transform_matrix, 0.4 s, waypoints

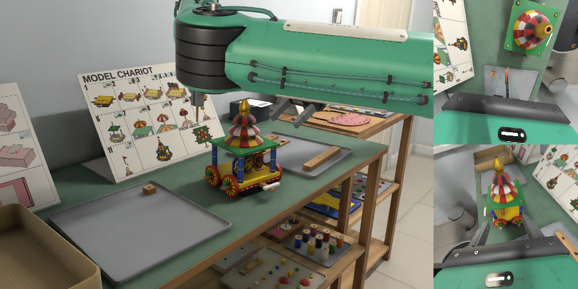R 579 -103 151, 25 80 -54, 95 -30 0, 75. L 698 118 226, 2 3 -100, -97 25 -1, 4. Base. Camera 130 815 436, 56 -76 -33, -81 -59 0
right matrix: 0.167 0.953 0.254 0.579 0.510 -0.304 0.804 -0.103 0.844 -0.005 -0.537 0.151; gripper: 0.075
left matrix: -0.252 -0.968 0.016 0.698 -0.967 0.253 0.031 0.118 -0.034 -0.007 -0.999 0.226; gripper: 0.004
base: 0.000 0.000 0.000

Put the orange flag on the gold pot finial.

right matrix: 0.166 0.953 0.255 0.579 0.511 -0.304 0.804 -0.103 0.844 -0.004 -0.537 0.153
left matrix: -0.298 -0.955 0.005 0.632 -0.955 0.298 -0.005 0.039 0.003 -0.006 -1.000 0.308; gripper: 0.000
